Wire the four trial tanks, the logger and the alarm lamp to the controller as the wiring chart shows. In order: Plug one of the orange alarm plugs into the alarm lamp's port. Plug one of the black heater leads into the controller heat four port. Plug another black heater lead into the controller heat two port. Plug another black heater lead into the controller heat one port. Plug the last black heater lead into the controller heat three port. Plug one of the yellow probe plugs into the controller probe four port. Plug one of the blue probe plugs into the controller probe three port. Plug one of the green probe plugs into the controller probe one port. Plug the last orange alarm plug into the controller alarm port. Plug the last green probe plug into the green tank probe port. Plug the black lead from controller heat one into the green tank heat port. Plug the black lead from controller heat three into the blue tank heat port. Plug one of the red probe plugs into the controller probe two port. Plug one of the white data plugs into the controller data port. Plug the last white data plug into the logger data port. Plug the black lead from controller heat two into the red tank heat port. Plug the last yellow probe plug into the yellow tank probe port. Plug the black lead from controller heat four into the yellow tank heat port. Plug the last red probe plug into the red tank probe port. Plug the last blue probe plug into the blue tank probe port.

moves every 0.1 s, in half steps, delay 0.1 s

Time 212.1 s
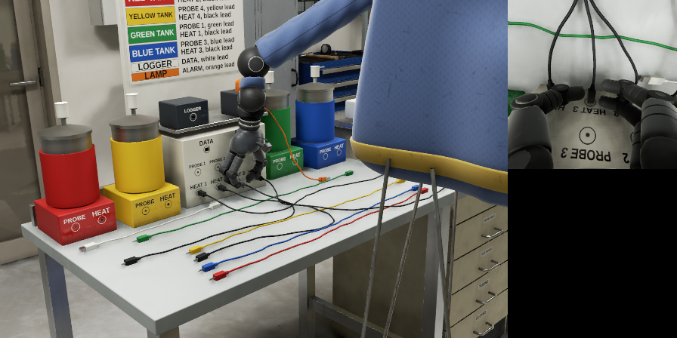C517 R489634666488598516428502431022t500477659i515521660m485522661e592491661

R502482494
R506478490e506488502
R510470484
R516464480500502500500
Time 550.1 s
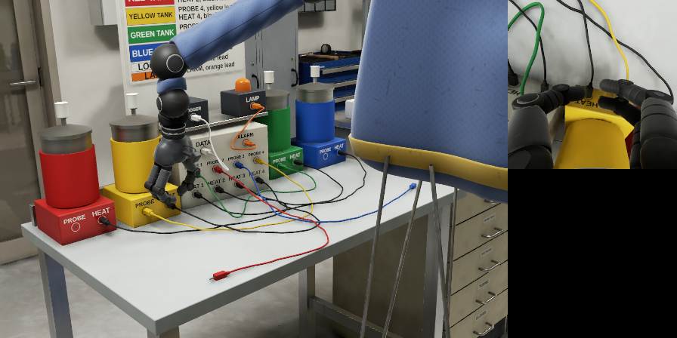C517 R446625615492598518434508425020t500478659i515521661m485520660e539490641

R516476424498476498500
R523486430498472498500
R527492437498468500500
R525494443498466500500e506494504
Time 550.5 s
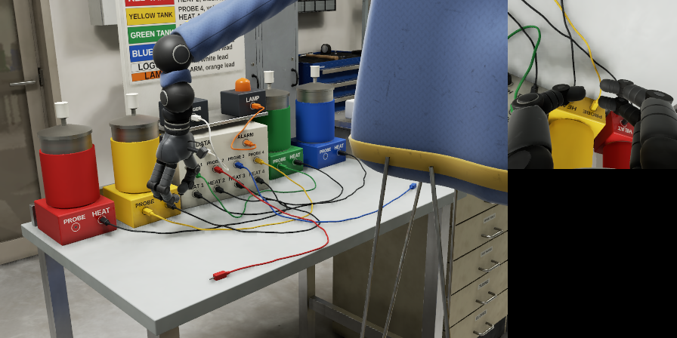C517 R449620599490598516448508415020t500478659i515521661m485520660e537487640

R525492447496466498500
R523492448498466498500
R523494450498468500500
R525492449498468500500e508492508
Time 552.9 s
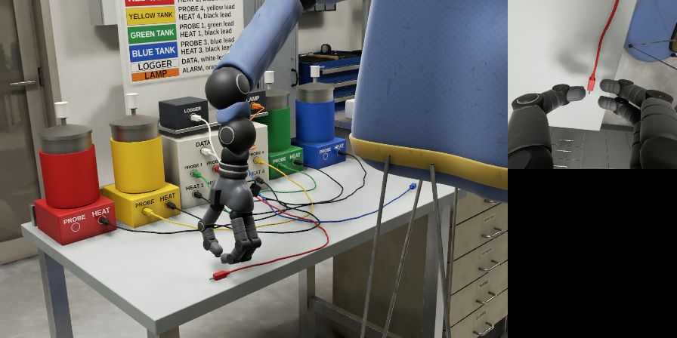C517 R481634536486598490569502428020t500478659i515521661m485520660e529497633

hold
hold
hold
R500502498
R500508496
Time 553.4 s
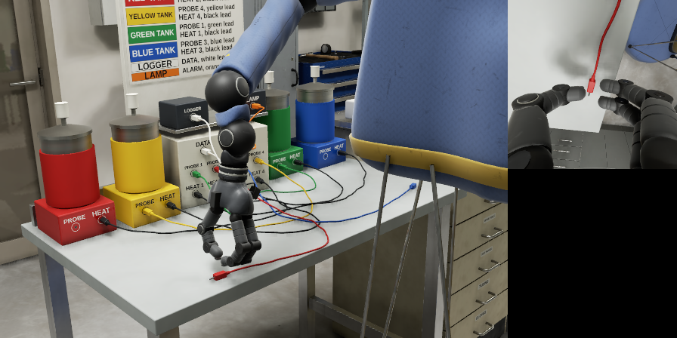C517 R481635536486598489570502429020t500478659i515521661m485520660e530498633

R500512496
R498514496
R498516496500502500500e498510496
R500518494
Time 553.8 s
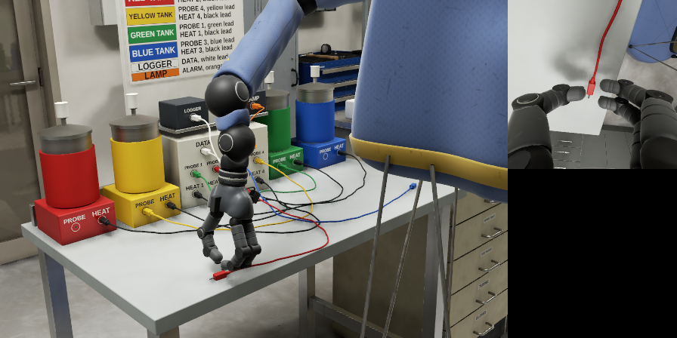C517 R480638536486598489570502429020t500478659i515521661m485520660e530500633

R500516496
R502512498
R502508498
R500506498
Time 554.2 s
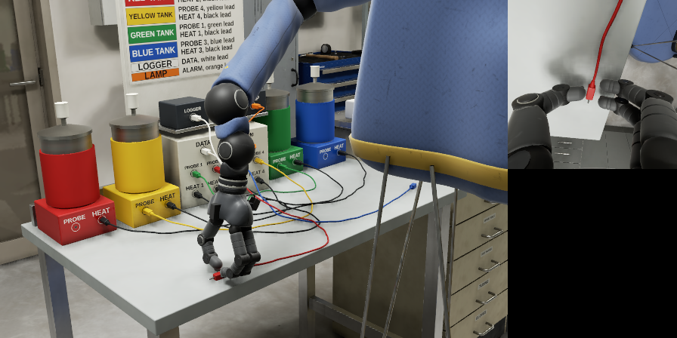C517 R480641535486598489569502428020t500478659i515521661m485520660e529503632

R500504498
R500502498
hold
hold
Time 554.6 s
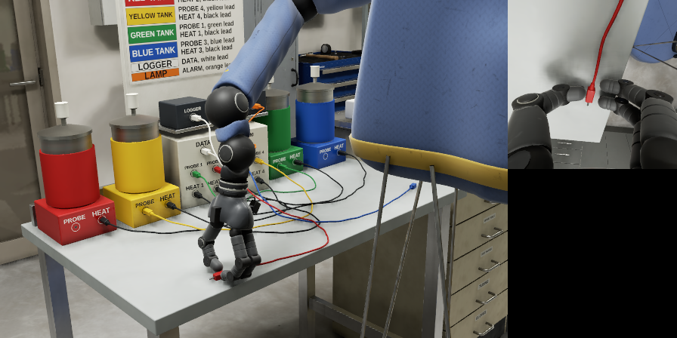C517 R480643535486598489569502428020t500478659i515520661m485520660e529504632

Rt500505500i500495500m500496501
hold
Rt500505500i500494500m500495500
Rt500504500i500494500m500494500
Rt500503500i500494500m500494500
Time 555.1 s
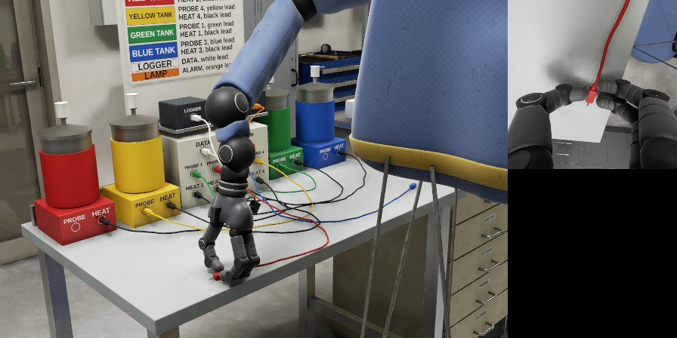C517 R480643536486598489569502428011t500483659i515516661m485517661e529504632

Rt500498500i500494500m500495500
Rt500501499i500498499m500498499
Rt500505497i500496497m500496497
Rt500509496i500494496m500494496
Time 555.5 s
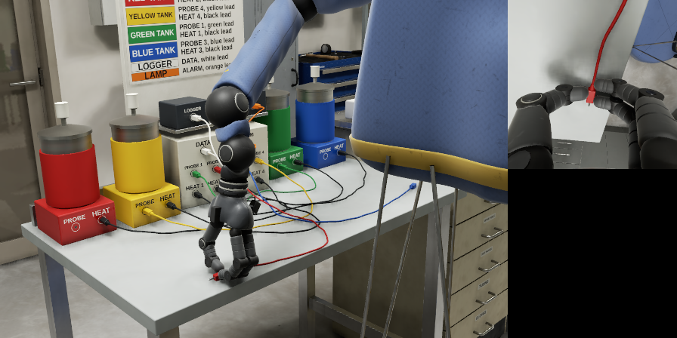C517 R480643536486598489569502428007t500482659i515511661m485513661e529504632

hold
Rt500508496
hold
hold
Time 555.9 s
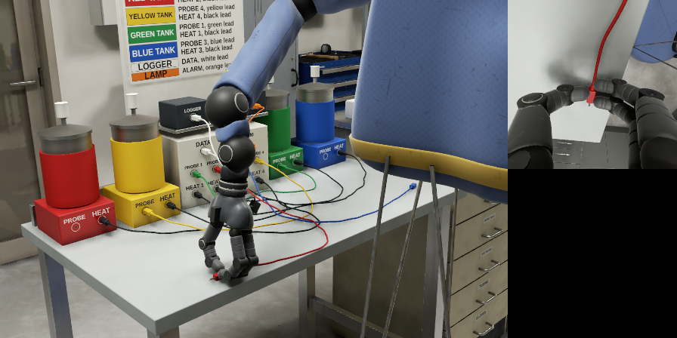C517 R480643536486598489569502428005t500484659i515511660m485512660e529504632

hold
hold
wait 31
R500494498
R500490498
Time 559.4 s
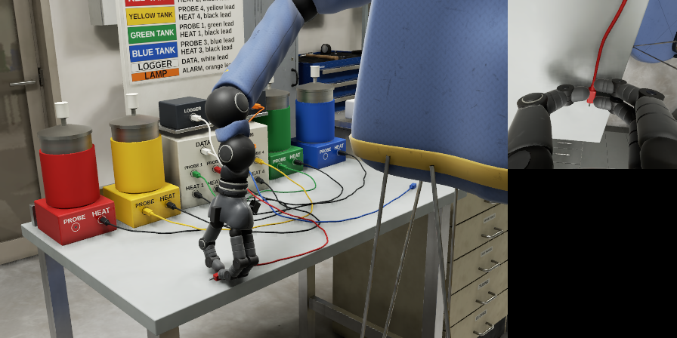C517 R480643536486598489569502428005t500484659i515511660m485513660e529504632

R500484498
R500478496
R500468498502506500500
R496462502502512500500
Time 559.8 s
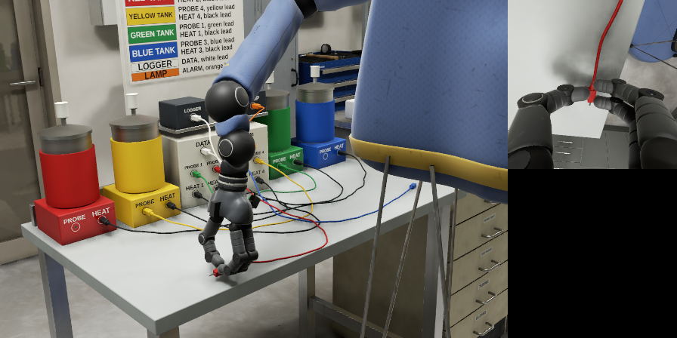C517 R480639536486598489569502428004t500485659i515511660m485513660e529502632

R482454508500522500500e500468504
R466450517500528500500
R454448523502532500500
R446452525502534500500
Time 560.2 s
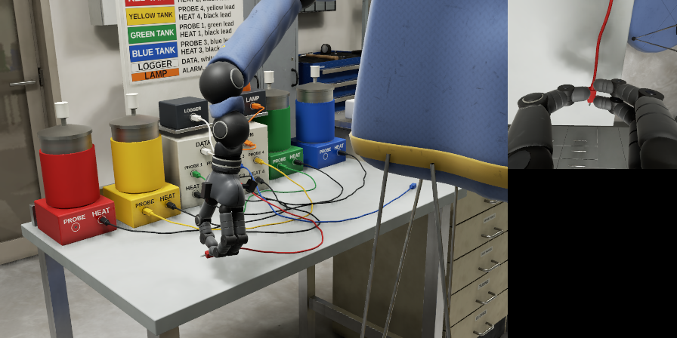C517 R475629539484598492555503417004t500485658i515511660m485513660e529495633

R442462525502534500500
R444476523502532500500
R444486521502532500500e484492488
R444492519502532500500
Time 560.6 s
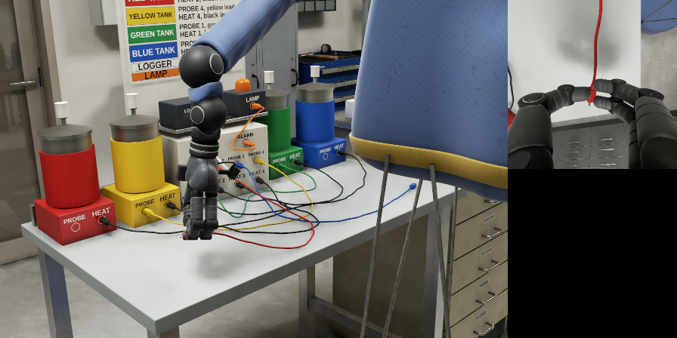C517 R463623545483598497533503406003t500486658i515511660m485513660e527491632

R444494517502532502500
R444494519502532502500
R442494519502534502500e478502480
R440496519502534500500
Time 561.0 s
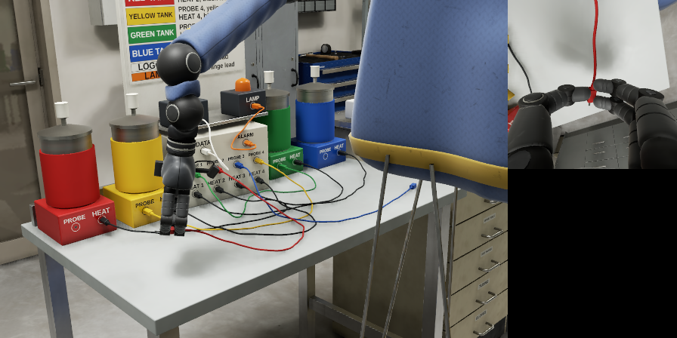C517 R451622550482598502509504400003t500486658i515511660m485513660e523491628

R440496519502532500500
R438496519502532502500
R438498521504532502500
R438498521502532502500
